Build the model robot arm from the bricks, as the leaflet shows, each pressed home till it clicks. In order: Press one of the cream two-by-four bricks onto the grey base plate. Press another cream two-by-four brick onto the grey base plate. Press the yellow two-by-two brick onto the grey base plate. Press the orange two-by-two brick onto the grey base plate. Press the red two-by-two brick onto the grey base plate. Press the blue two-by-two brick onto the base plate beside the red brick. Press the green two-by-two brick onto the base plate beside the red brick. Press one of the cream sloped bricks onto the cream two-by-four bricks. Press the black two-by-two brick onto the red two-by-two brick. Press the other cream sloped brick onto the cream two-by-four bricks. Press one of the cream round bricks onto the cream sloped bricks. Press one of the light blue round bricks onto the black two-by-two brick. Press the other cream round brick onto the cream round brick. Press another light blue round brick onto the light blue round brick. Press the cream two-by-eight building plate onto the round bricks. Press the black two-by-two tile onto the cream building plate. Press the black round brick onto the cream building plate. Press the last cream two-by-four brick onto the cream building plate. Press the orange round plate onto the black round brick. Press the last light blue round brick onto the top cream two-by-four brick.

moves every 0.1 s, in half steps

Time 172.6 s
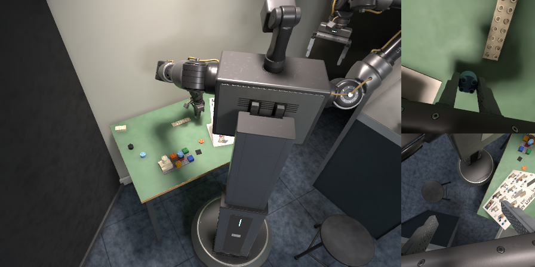C549 R623653476490598480411500545110e689592461 L497809549500600500457500590030e458701520

L446476420500498500500
L451482408499496499500
L463486403
L472488405500498500500
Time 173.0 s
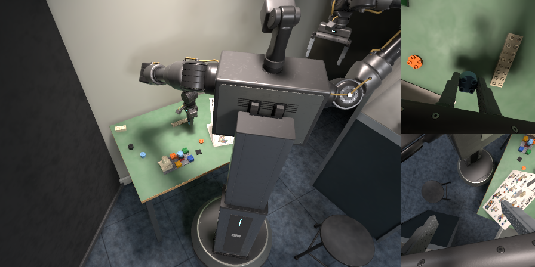C549 R622653476490598481411500545110e689592461 L487804530500600500455500589030e441698510

L475488402500498500500e451488459
L474488399497496500500
L476486398499496499500
L477486396500496500500
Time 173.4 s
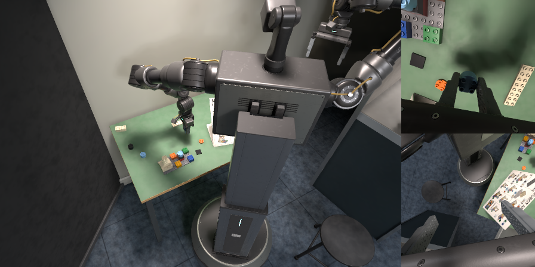C549 R623653476490598480411500545110e689592461 L482802509500600500453500588030e430696500

L476484398
L476486398500498500500
L477486399500498500500e462486453
L480488405499496499500
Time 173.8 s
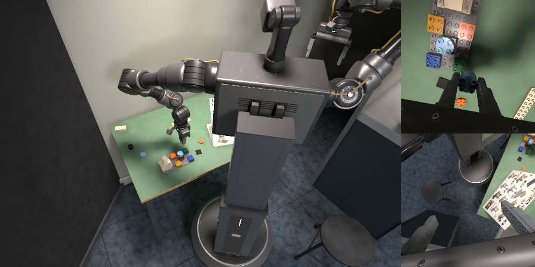C549 R622653476490598480411500545110e689592461 L477799487500600500451499587030e422694490

L483498420
L485510439
L492518464500500500500
L498518485
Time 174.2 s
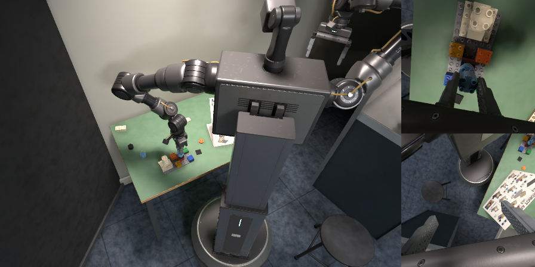C549 R622653476490598481411500545110e689592461 L474800474500600500450500586030e418694482

L501512496
hold
hold
hold
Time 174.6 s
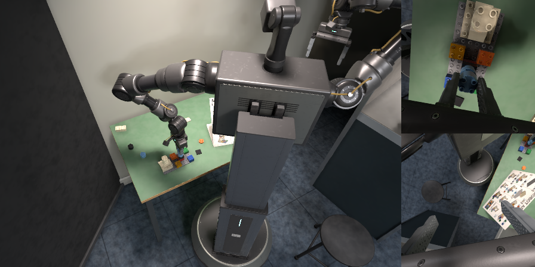C549 R623653476490598481411500545110e689592461 L474801473500600500450500586030e419695482

L500504500
L500508500
L500508500
L500504503
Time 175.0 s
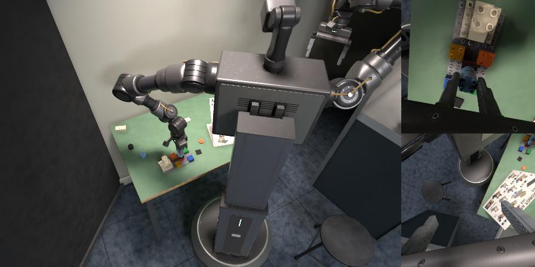C549 R622653476490598481411500545110e689592461 L474803473500600500450500586030e419695482

L499502504
L499500504
L501500501
L504500498
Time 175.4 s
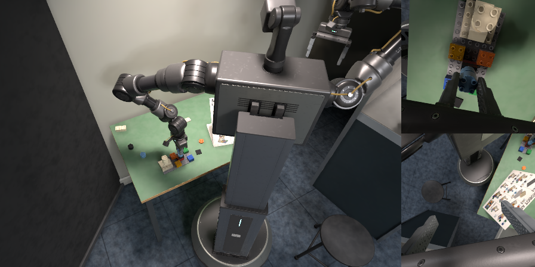C549 R622653476490598481411500545110e689592461 L474803474500600500450500586030e419695482

L501502496
L495502493
L495502493
L501502496
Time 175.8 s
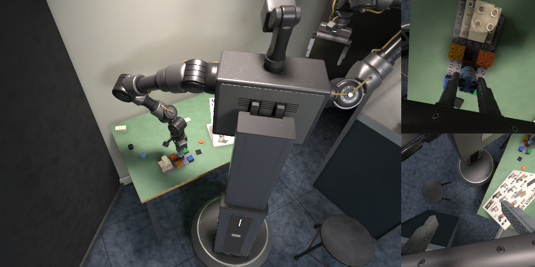C549 R623653476490598481411500545110e689592461 L474803473500600500450500586030e419695481

L503502500
L500504503
L500510503
L500514503
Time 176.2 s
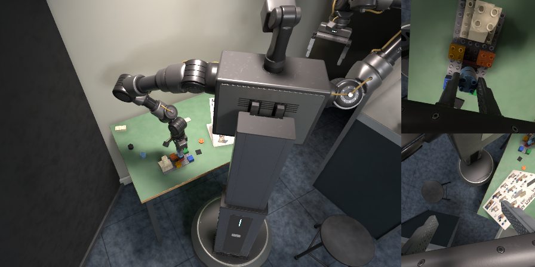C549 R623653476490598481411500545110e689592461 L474804473500600500450500587030e419696482

L500516503
hold
L500514503
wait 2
L500506500
L499502499500500500518
